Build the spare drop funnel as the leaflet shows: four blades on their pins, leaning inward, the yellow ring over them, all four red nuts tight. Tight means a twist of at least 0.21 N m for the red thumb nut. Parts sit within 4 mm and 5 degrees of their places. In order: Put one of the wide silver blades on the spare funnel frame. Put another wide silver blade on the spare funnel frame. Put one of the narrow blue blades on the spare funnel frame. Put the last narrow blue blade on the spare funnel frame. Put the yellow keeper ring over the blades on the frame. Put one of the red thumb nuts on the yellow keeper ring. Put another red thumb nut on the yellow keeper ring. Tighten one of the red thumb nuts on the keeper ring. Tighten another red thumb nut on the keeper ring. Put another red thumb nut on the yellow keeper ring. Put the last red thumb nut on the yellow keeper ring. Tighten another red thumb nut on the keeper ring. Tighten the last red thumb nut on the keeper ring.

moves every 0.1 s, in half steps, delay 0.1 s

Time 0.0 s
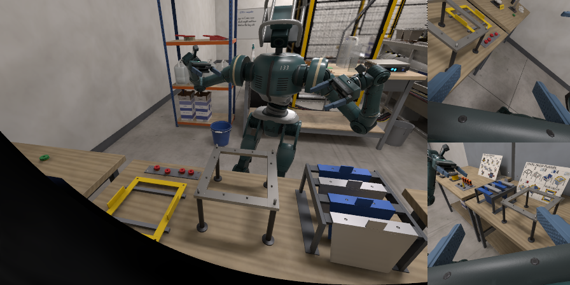C531 R495555500557523421422484439110e473591600 L603569441408539502489471595110e681612467

hold
R500496500 L500496500
R500484500e500484500 L500484500e500484500
R500470500e500468500 L500470500e500468502
R500456500e500456500 L500456500e500456500
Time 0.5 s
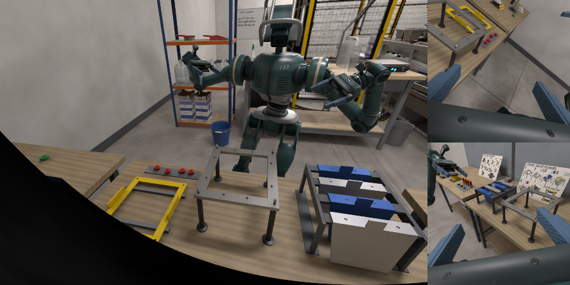C531 R495553500557523421422485439110e473590600 L603566441408539502489471595110e681611467

R500448500e496450498 L500448500e502450494
R500446500e496448498 L500448500e502448492
R500454500e498454500 L500454500e502454498
R500460500e500460500 L500458500e500460502
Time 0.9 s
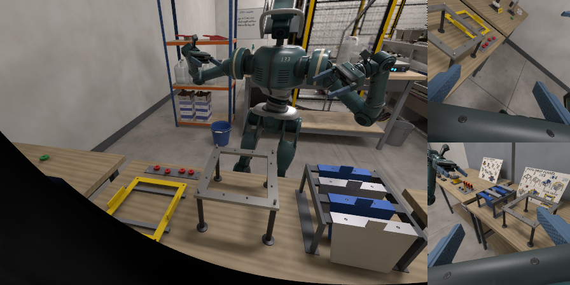C531 R495542500557523421422484439110e472579600 L603556441408539502489471595110e681601466

R500458500e500458500 L500458500e500458500
R500458500e500460500 L500460500e498460500
R500460500e500460500 L500460500e498460502
R500458500e500458500 L500458500e500458500
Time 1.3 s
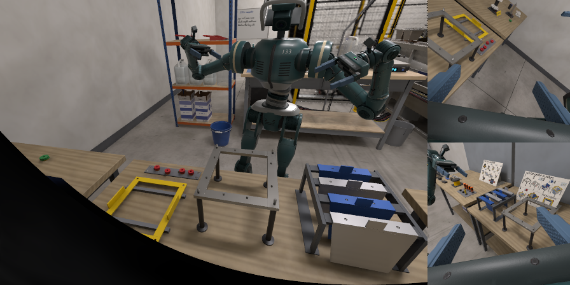C531 R495533500557523421422484440110e472568600 L603546441408539502489471595110e681590466

R500460500e500460500 L500460500e500460502
R500470500e504468502 L500470500e496468508
R500486500e506482502 L500484500e496482510
hold
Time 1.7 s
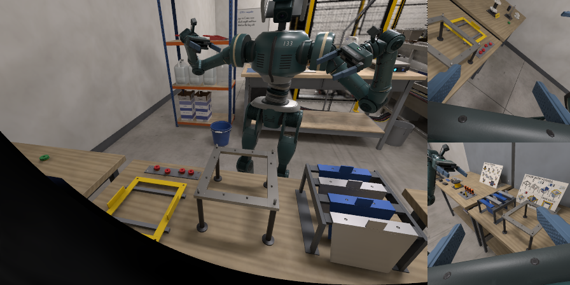C531 R495526500557523421422484440110e473562600 L603540441408539502490471595110e681583467

hold
hold
hold
hold
B502498501
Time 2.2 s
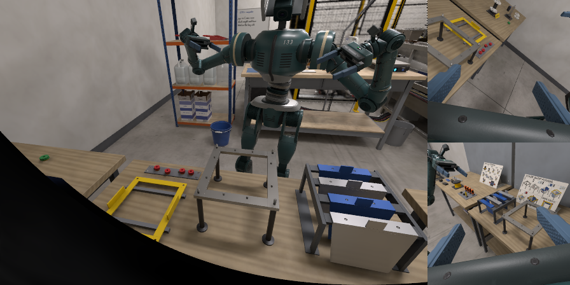C531 R495527500557523421422484439110e473562600 L603540441408539502489471595110e681583467

B507494504
L498500500 B514489507
B520484511
B526480514
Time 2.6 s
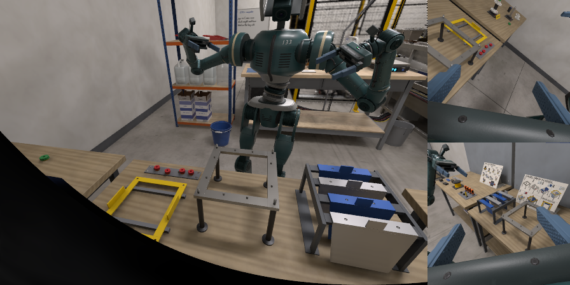C531 R493526498558523421423484439110e469562597 L601539440408539500489471595110e678583467

B532476516
B537472518
B541469521
B544467523
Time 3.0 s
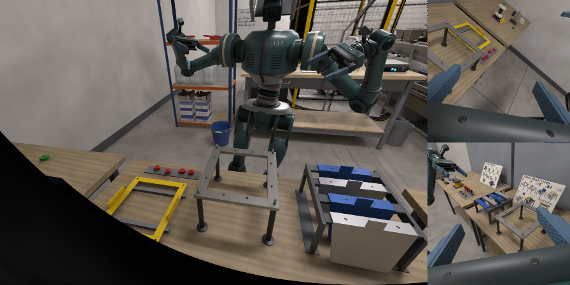C531 R478526486562523425426484435110e446562582 L589540434408539496483471594110e663583464

B546465525
B548463525
B549462526
B550463526
